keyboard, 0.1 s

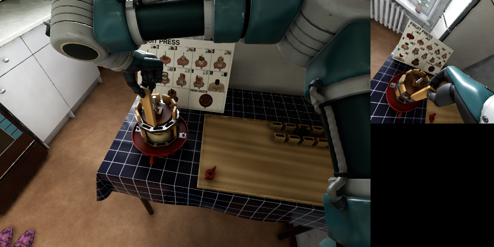R -107 292 362, 2 100 1, 44 -2 90, 5, tips 15 38 124, 23 58 125, 6 57 125, -10 43 56, -22 42 51. Base. Camera 597, 0 76 65, 100 0 0

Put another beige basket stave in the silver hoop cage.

> a5 f1 w1 x5
